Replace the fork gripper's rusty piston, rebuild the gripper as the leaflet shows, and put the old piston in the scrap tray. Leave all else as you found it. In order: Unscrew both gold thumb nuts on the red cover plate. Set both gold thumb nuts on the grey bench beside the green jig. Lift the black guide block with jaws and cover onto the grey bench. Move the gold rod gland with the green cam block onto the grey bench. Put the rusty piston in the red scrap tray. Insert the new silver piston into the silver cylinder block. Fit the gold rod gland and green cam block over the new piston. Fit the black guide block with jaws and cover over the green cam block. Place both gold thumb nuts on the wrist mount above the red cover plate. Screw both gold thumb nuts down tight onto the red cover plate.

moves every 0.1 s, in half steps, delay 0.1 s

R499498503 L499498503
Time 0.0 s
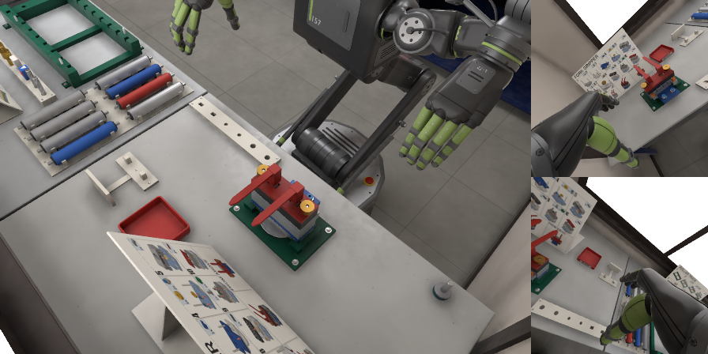C554 R475617421500600501424500434096t515488623i521606624m504606625r487607622l472604602e459597500 L570617360500600499575501566096t515512623i521394624m504394625r487393622l472396602e646607405

hold
L501500502501498502500
L502504499502498503500
L502510499506496506500
L501514497508494509500
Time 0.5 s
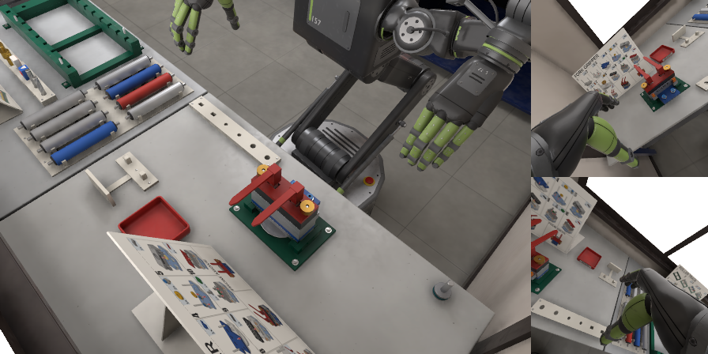C554 R475617421500600501425500434096t515488623i521606624m504606625r487607622l472604602e459597500 L570618360498600501574501567096t515512623i521394624m504394625r487393622l472396602e647610404

L500518496509492511500e508532493
L496522498512492512500
L488524500513494513500
L479528501515494514500e495548480
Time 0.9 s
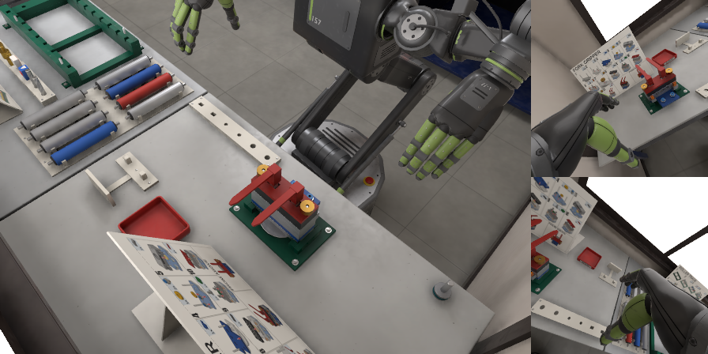C554 R475617421500600501425500434096t515488623i521606624m504606625r487607622l472604602e459597500 L569623359489599508570502571096t515512623i521394624m504394625r487393622l472396602e648617402

L472528503516496516500e489556474
L462526506515498514500e484550472
L453520511514500512500e477542469
L444516515514500512500e471536466
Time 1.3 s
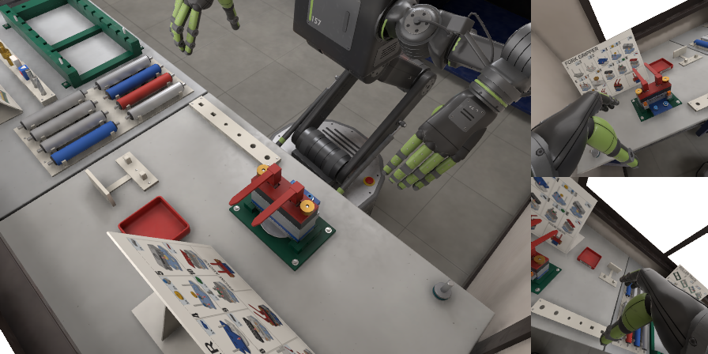C554 R475617421500600501425500434096t515488623i521606624m504606625r487607622l472604602e459597500 L562629360477595520568501573096t515512623i521394624m504394625r487393622l472396602e644628396

L435512520513502511500e464532466
L432506526511506507500e459526466
Re500496500 L429500530509506507500e456512468
Re503498501 L430494534505506504500e455502471
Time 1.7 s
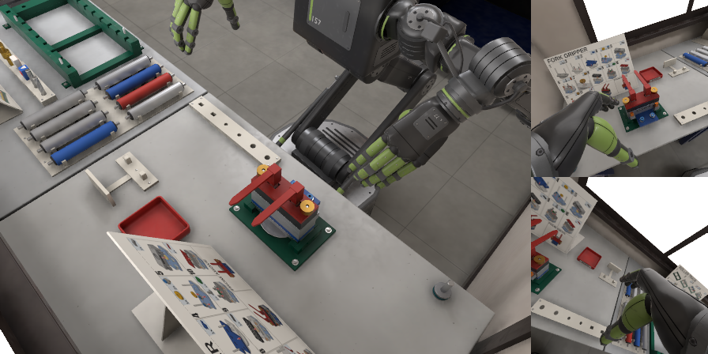C554 R475617421500600501425500434096t515488623i521606624m504606625r487607622l472604602e459597500 L548632365471591530571499571096t515512623i521394624m504394625r487393622l472396602e635633388

L432488538502506503500e453496472
Re502504496 L437486539501506502500e455488475
L442486539500506500500e458482480
L450482537497504499500e459482482
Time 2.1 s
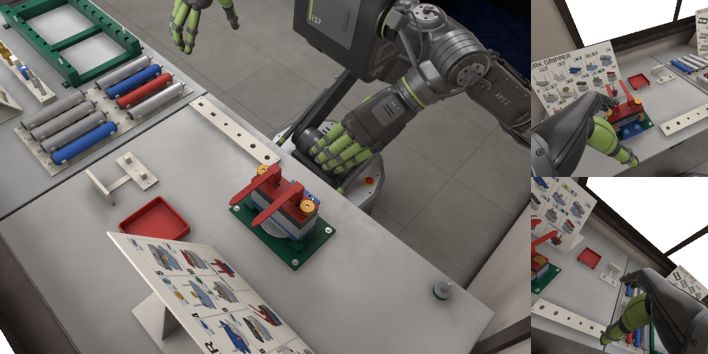C554 R475617421500600501424500434096t515488623i521606624m504606625r487607622l472604602e459598500 L533630372471590533574499568096t515512623i521394624m504394625r487393622l472396602e624631382

L458484534496504498500e467478487
L464486530496504498500e472474491
L473486525496502498500e477482493
L480488521496500498500e484482496
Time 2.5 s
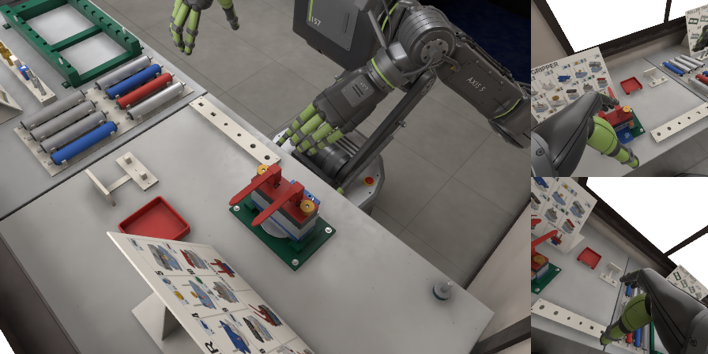C554 R475617421500600501424500434096t515488623i521606624m504606625r487607622l472604602e460597500 L525628378474591532575499566096t515512623i521394624m504394625r487393622l472396602e619627380

L486492515497500499500
L492494510
hold
hold
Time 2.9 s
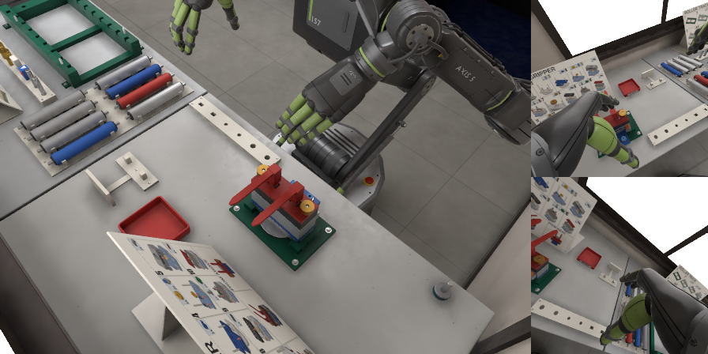C554 R475617421500600501425500434096t515488623i521606624m504606625r487607622l472604602e460597500 L521626381475592530576500565096t515512623i521394624m504394625r487393622l472396602e616624379

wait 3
L500496504
L501496506
hold
hold
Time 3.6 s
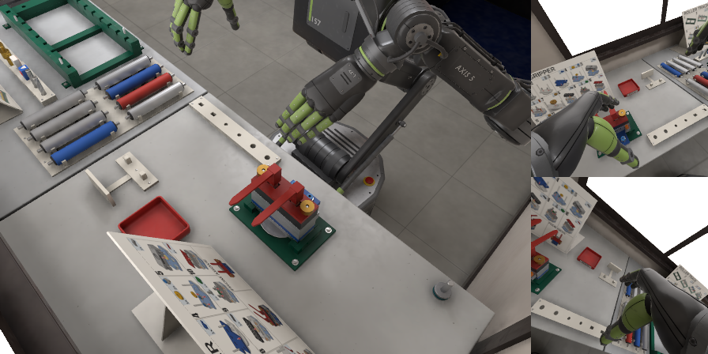C554 R475617421500600501425500434096t515488623i521606624m504606625r487607622l472604602e460597500 L522626381475592530576500565096t515512623i521394624m504394625r487393622l472396602e616624379

hold
B501500503
B504501514
B508503528
B513504542
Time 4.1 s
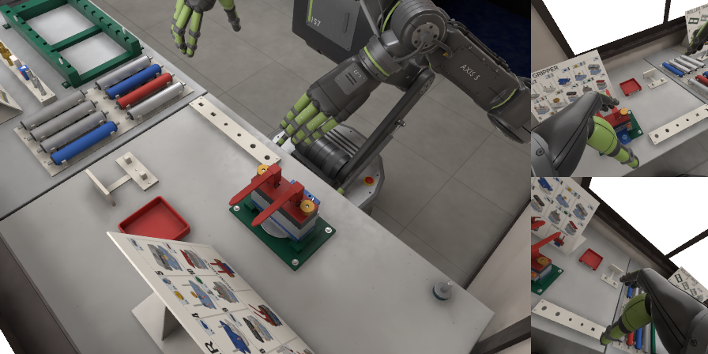C554 R477617418500600500426500432096t515488623i521606624m504606625r487607622l472604602e459597497 L524626380474592529574500568096t515512623i521394624m504394625r487393622l472396602e617624380

B516505554
B518506563
B520507569
B521508572
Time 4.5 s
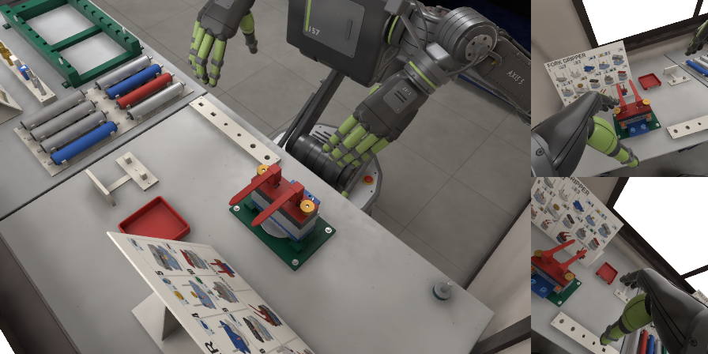C554 R491617394500600501441500419096t515488623i521606624m504606625r487607622l472604602e458597468 L545626366468592523559500581096t515512623i521394624m504394625r487393622l472396602e637625386

B521508571
B520507567
B518506561
B514505551
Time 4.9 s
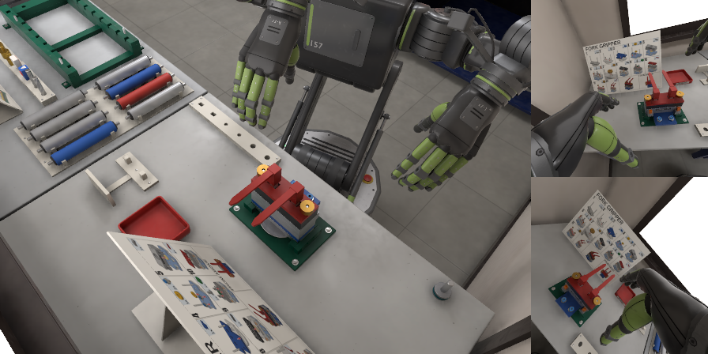C554 R508617375499600501457500410096t515488623i521606624m504606625r487607622l472604602e462597445 L567626358465592517543499590096t515512623i521394624m504394625r487393622l472396602e652625393

B511503538
B507502524
L498496504
hold
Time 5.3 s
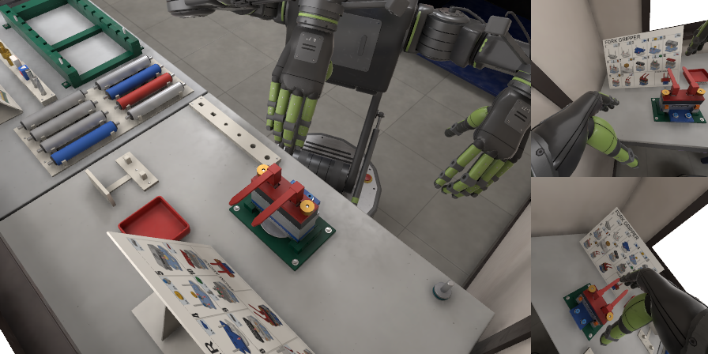C554 R519617367499600501467500406096t515488623i521606624m504606625r487607622l472604602e467597428 L579626355463592514534500594096t515512623i521394624m504394625r487393622l472396602e662624400

hold
hold
hold
hold
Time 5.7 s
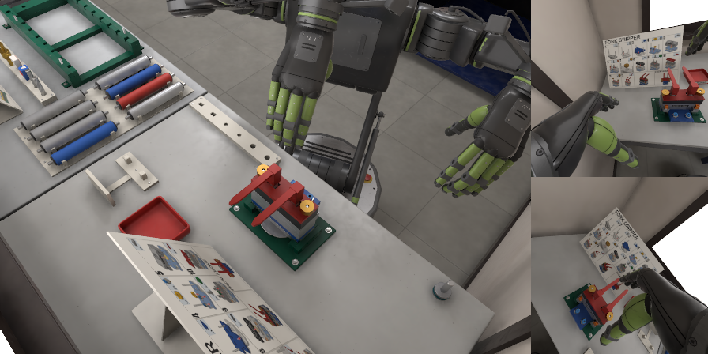C554 R519617367499600500466500406096t515488623i521606624m504606625r487607622l472604602e467597428 L579626356463592514534500594096t515512623i521394624m504394625r487393622l472396602e662624400

hold
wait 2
Li499500500m500507500r500502500
Li497500500m500533494r500520501l501508504
Li495500500m501555473r501551487l503537506
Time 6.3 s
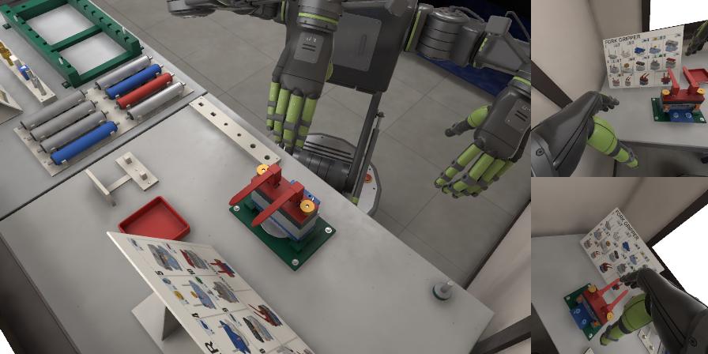C554 R519617367499600500466500406096t515488623i521606624m504606625r487607622l472604602e467597428 L579626356463592514534500594096t515512623i520394624m504399625r487395622l472396602e662624400

Lm502549457r502561457l507561486
Li497500500m502526462r502540448l506552460
Lr502513464l504525456
Lm500502493r501501488l500503475
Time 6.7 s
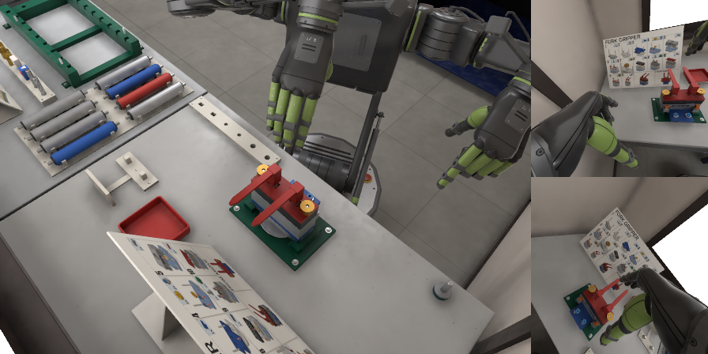C554 R519617367499600500466500406096t515488623i521606624m504606625r487607622l472604602e467597428 L579626356463592514534500594072t515512623i516395624m506456581r490460575l479461578e662624400

Lm500500494r500500498l500500492
Lm500500496r500500498l501500498
Ri499500500m500493500r500499500 Ll501500498
Ri497500500m500467494r500480501l501492504 Lr500500498
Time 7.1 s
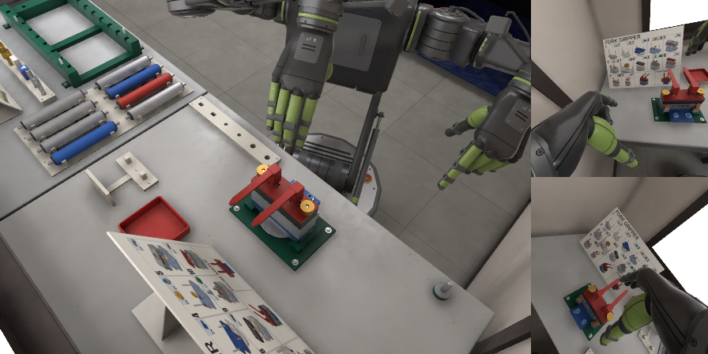C554 R519617367499600500466500406096t515488623i521606624m504606625r487607622l472604602e467597428 L579626356463592514534500594072t515512623i515395624m506456575r490460569l479462563e662624400

Ri495500500m501445473r501448487l503463506 Lr500500498l500500498
Rm502451457r502438457l507439486
Ri497500500m502474462r502460448l506448460 Ll500500499
Rr502488463l504475456 Ll500499499
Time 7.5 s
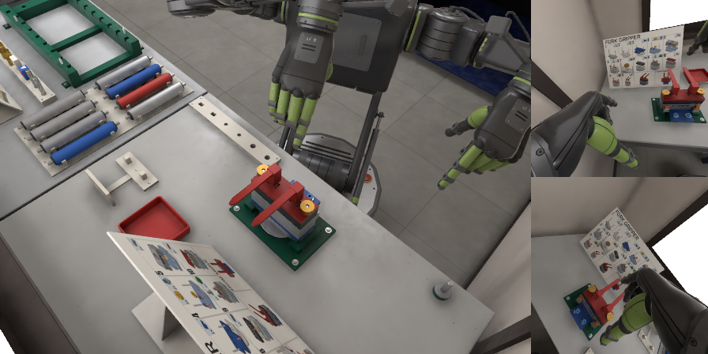C554 R519617367499600500466500406072t515488623i516604624m505547590r489544592l477550599e467597428 L579626356463592514534500594072t515512623i515395624m506456575r490460567l479462560e662624400

Rm500497492r501499488l500497472
Rm500500494r500500498l500500492
R498500504t500505501i500491501m500500496r500500497l500501496 L497498502t500495501i500509501
R490508506498504497500t500512501i500484501e486496511 L483504498500504500500t500488501i500516501
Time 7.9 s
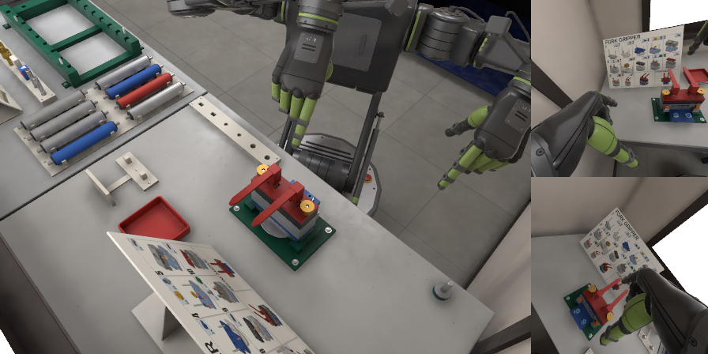C554 R519617367499600500466500406071t515488623i515605624m506543576r490540570l478538562e467597428 L579626356463592514534500594072t515512623i515395624m506456575r490460566l479461560e662624400

R480518509495508491500t500515501i500485501e472496519 L465512493500508500500t500486501i500515501
R470528516493514488500t500513500i500487500e457510521 L448520487501514502500t500487500i500513500
R465536519491516484500t500512500i500487500 L436524482501518502500t500488500i500513500
R458544520489520481500t500513500i500488500 L425528479501520502500t500487500i500512500
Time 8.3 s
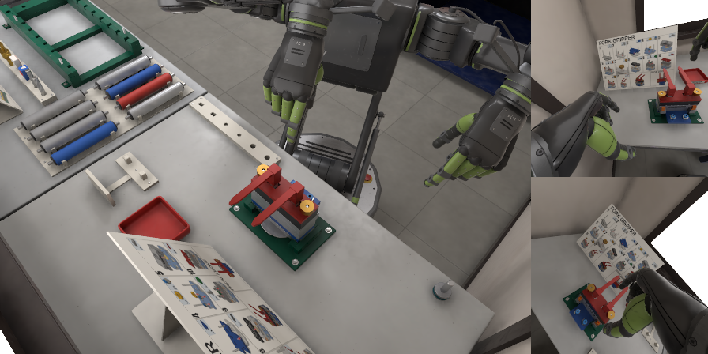C554 R515622369506600496459499409044t515505624i515584625m506543574r490540567l478539560e458600433 L571629353464592517541499591045t515496624i515416625m506456575r490460566l479461560e656625394

R453548523489522481500t500512500i500495500 L416532475499520503500t500488500i500505500
R454550525489522481500t500510500i500495500 L414534476499522503500t500490500i500505500
R456548524486522480500t500503499i500493499r500500499 L417534477499522503500t500497499i500507499m500500499r500500499
R458546523487520482500t501519496i502476494m500500497r500500497l501500498 L422530478499520503500t501481496i502524494m500500497r500500498l500500498
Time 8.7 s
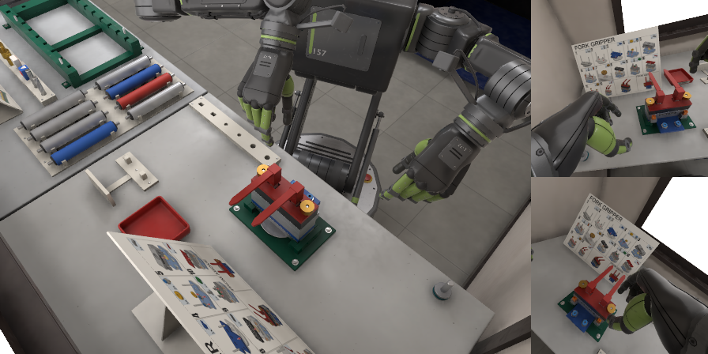C554 R506633373519597485445498417025t515519624i515575625m506543574r490540566l478539560e444609440 L553637348466591524556499583026t515482624i515425625m506457575r490460566l479461560e643627385

R460544519490518483500t500504499i500495499m500501500r500500499l501500500 L428528480501518502500t500496500i500505500m500500499r500499500l500501500
R464546514491516484500t501520495i502484495m500500498r500501498l500500499 L437528484501516502500t501479495i502516495m500500499r500499498l500500499e445508474
R468548509493514488500t499492502i499513503m500500502r500500501l500500501 L446530488499512503500t499508502i499487503m500500502r500500501l500500501e459512482
R475546501495512491500 L458532495499508503500e470512488
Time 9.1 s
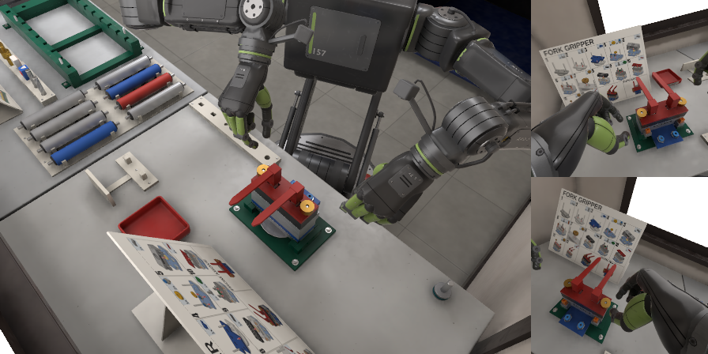C554 R498644376528592474434499425002t516534621i517558622m506544572r490540564l479539559e436618447 L538644343469590529566499575002t516466622i517442622m506457573r490459565l479461559e631630379

R480542493496510493500r500500502 L468534500499506503500
R488536491497506495500e490536503 L480532505
R491528489 L485528506500502500500
R496522489 L490524506
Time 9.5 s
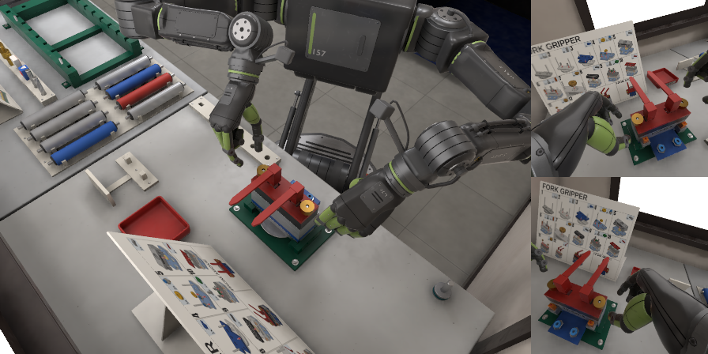C554 R494652374531590469430500429022t515521624i515573625m506543574r490540566l479539559e433625448 L531651343469590530569500572023t515479625i515427626m506457574r490460566l478461560e628632377

R498516492 L494516506
R501508497 L499506505
hold
R501498502 L501498502
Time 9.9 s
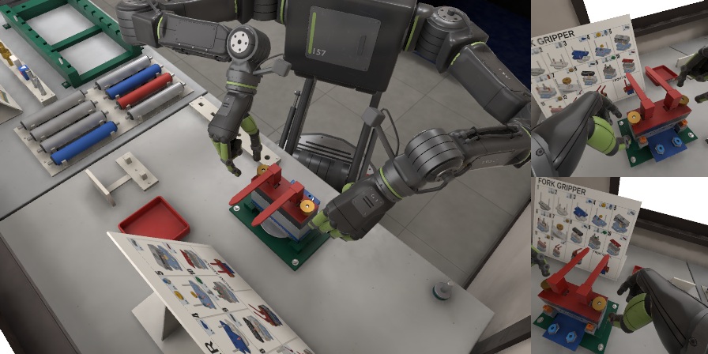C554 R493656373531590469429500429022t515521624i515573625m506543574r490540566l479539559e434626448 L530655344469590530570500572023t515480625i515427626m506457574r490460566l478461560e628634377

L501498502
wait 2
R501496502
R502494503
hold
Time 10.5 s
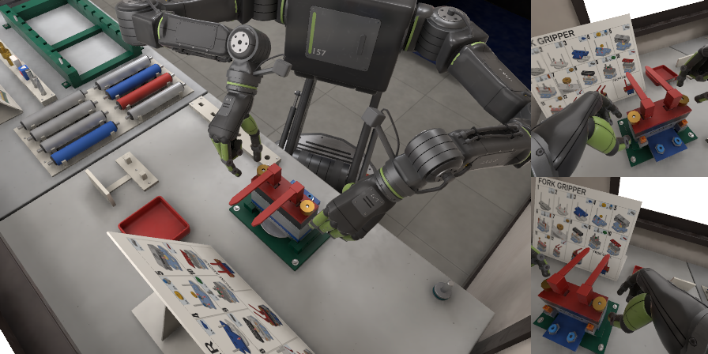C554 R493655373531590469429500429022t515521624i515573625m506543574r490540566l479539559e434626447 L530655344469590530570500572023t515480625i515427626m506457574r490460566l478461560e628634377

R499498503
hold
hold
R533500520 L471496487
R561500533499502498500 L446496476
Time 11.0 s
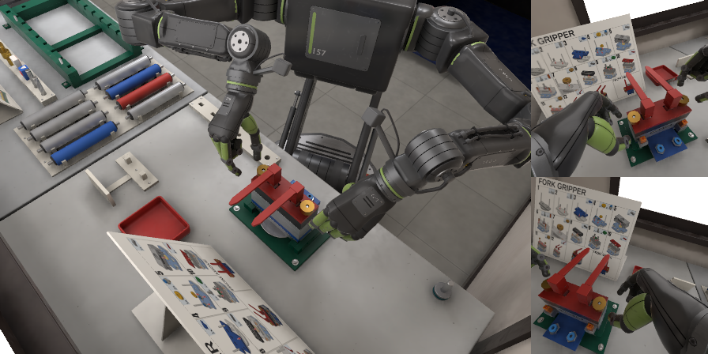C554 R496656374531590469430500429022t515521624i515573625m506543574r490540566l479539559e434626446 L528654342469590530570500572023t515480625i515427626m506457574r490460566l478461560e625634377

R548500514 L458496492
R520500491 L484498512
R506498483 L495498524t502499500
R508496482500498500500 L495498524
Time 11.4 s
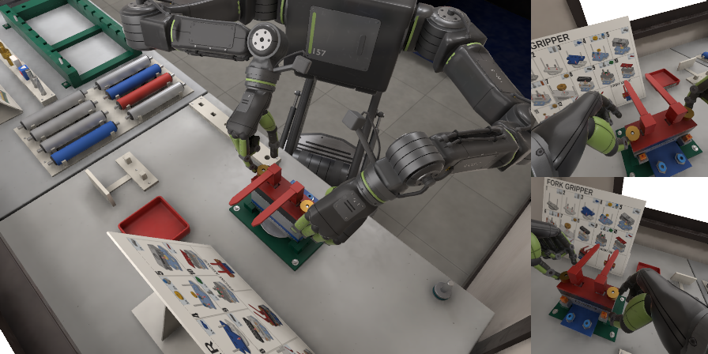C554 R502656374530590469428500430023t515521624i514574625m506543574r490540566l479539559e438625442 L522654342470590530570500572023t510479624i515427626m506457574r490460566l478461560e621633375

R511498484 L490500522t507500500
R514498489i501497500 L485500518t508498500
R519498493i501495500 L481498516t509497500
R517498493i501494500 L483498515t508494500
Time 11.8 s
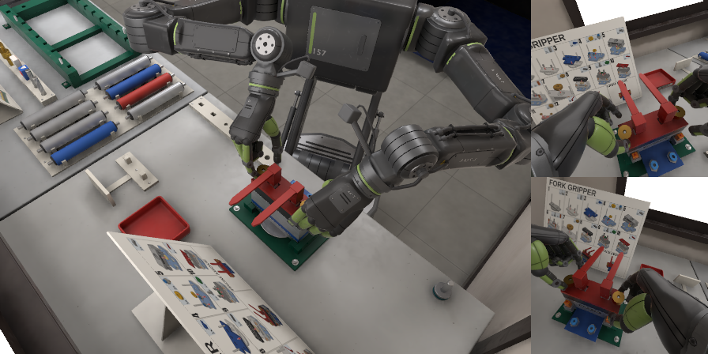C554 R504656371530590469429500430025t515521624i514578626m506543574r490540566l479539559e440625439 L521654345470590530570499571028t513485624i515427626m506457574r490460566l478461560e620633375

R492498479i502491500 L506498526t506491500
R468498465i501491499 L532498539
R466498481i500497499 L537498523t499497500
R478498506i499502500 L523498500t496501500
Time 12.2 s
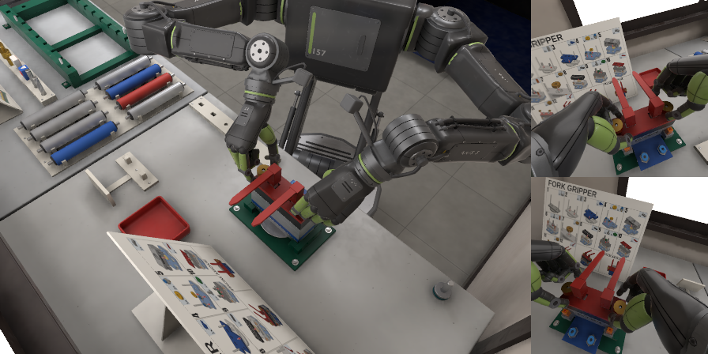C554 R501656366531590469429500429023t516519625i516570625m506543574r490540566l479539559e439625440 L524654351469590530570500572021t519477625i515425626m506457574r490460566l478461560e626633377

R482498513 L516498488t496502500
R481498511 L516498488500500500500i499504499
R481498507t497505499i500501500 L518498494i499506499
R480498502t497507499 L521498499
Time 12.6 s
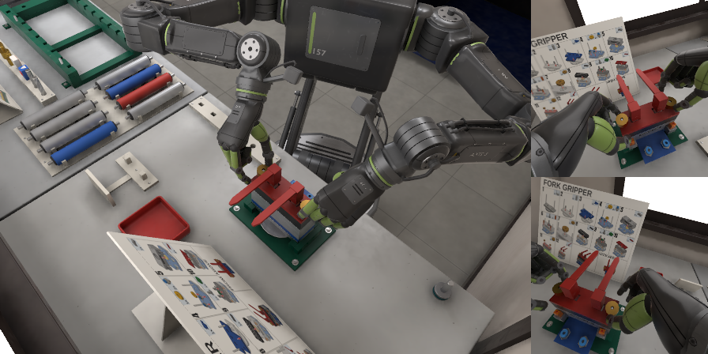C554 R497656368531590469429500429028t516515625i515572625m506543574r490540566l479539559e437626443 L527654349469590530570500572024t516479625i515422626m506457574r490460566l478461560e628634377

R478498499t497509499 L520498507i500508499
R481498500t499510499 L516498507i501509499
R490498518t501510499 L509500488i502510499
R503496540t502508499 L496500465i502510499
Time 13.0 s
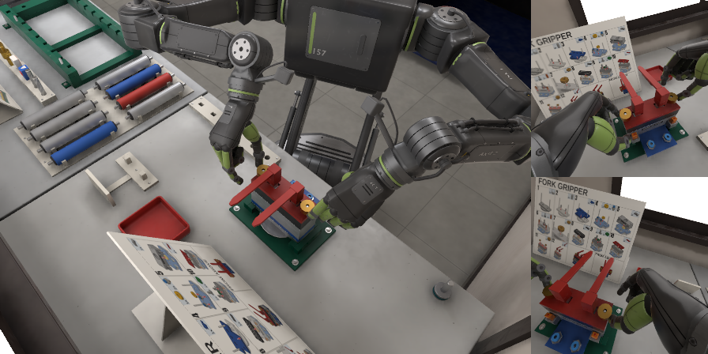C554 R494656369531590469429500429020t513523624i515573625m506543574r490540566l479539559e435626446 L531654348469590530570500572022t515479625i515428625m506457574r490460566l478461560e630635378

R533496548t502501500 L467498457i501503500e453490488
R553498538t501497501 L446496464i500497501
R542498512t501496501 L459496489i499496501
R517498490 L485498514i499497500
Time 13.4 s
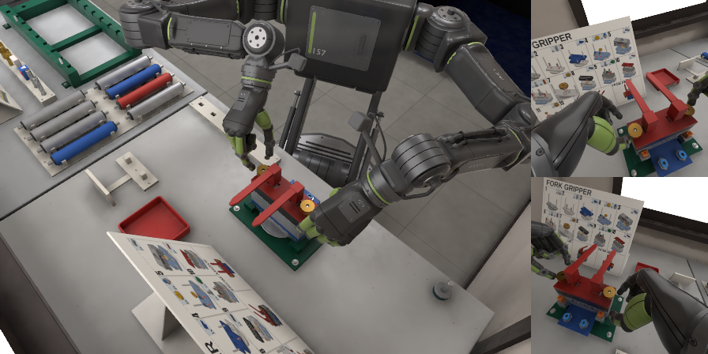C554 R502656376531590469429500430021t515522624i515573625m506543574r490540566l479539559e437625443 L523654341469590531570500571023t514480625i515429626m506457574r490460566l478461560e620633375

R506498483t500498500 L495498524
R509498483t500499500 L494500525i500499500
R512498486 L490500522t506501500
R515498486 L483500519t508499500
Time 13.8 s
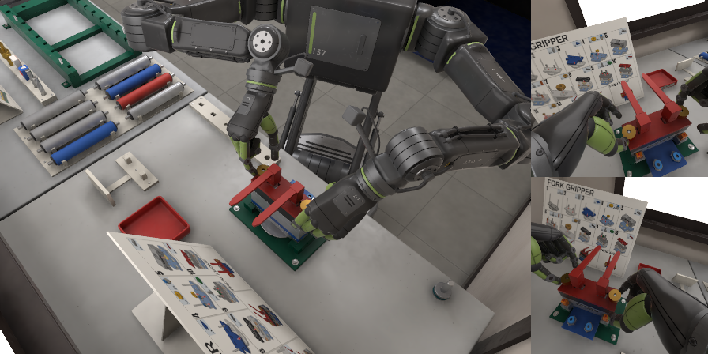C554 R502656373530590469429500430024t515521624i514577626m506543574r490540566l479539559e438625441 L522654344469590530570500572024t509481624i515427625m506457574r490460566l478461560e621633376

R518498492i501495500 L479500515t509497500
R517498493i502493500 L483498515t509494500
R492498479i502491499 L508498525t506491500
R469498467i501491499 L534498538t503491500
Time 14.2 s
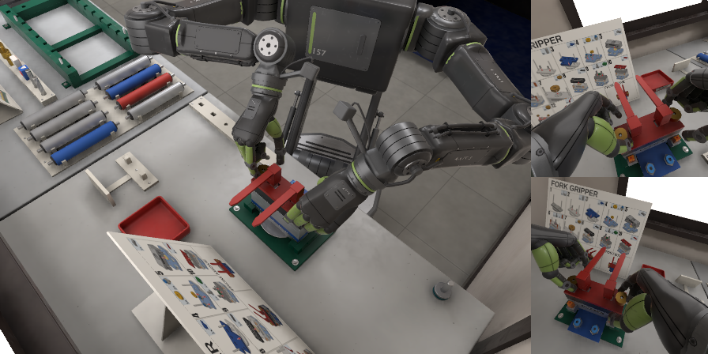C554 R504656369531590469429500430022t515521624i516573626m506543574r490540566l479539559e441625438 L520654348469590530570500571024t519481624i515427626m506457574r490460566l478461560e621633376

R468498482i500497500 L537498523t498497500
R479498503i499502500 L523496500t496501500
R482498513 L516498491
R481498511 L516498491
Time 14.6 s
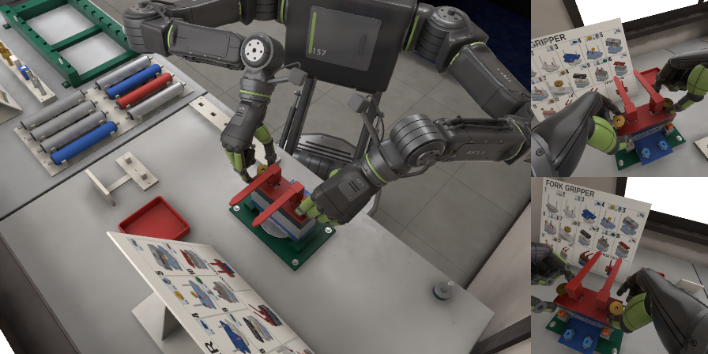C554 R499656368531590469429500429025t517517625i515572625m506543574r490540566l479539559e438626441 L526654350469590530570500571024t516478624i515423626m506457574r490460566l478461560e627634377

R481498507t497504499i500501500 L519498496t499501500i500505499
R480498502t497506499 L521498499
R480498498t497508499 L521498504i500508499
R483496498t499509499 L517498506i500510499
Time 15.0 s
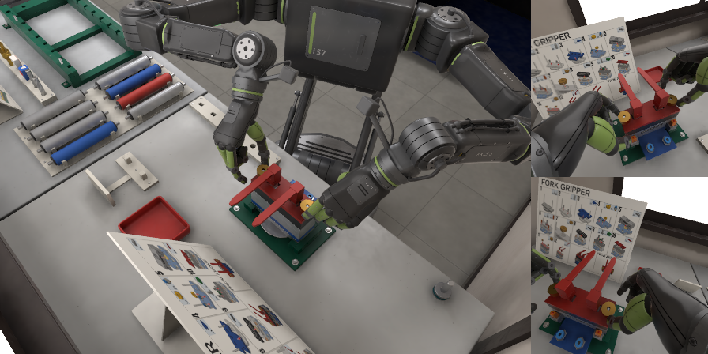C554 R495656368531590469429500429027t513516625i515573625m506543574r490540566l479539559e436626444 L529654349469590530570500572025t515479624i514422626m506457574r490460566l478461560e630634378

R490498518t501510499 L509498488i501511499
R503498540t502509499 L496498465i501510499
R530498547t502503500 L467498457i501503500
R553496538t501497500 L446498464i500497501
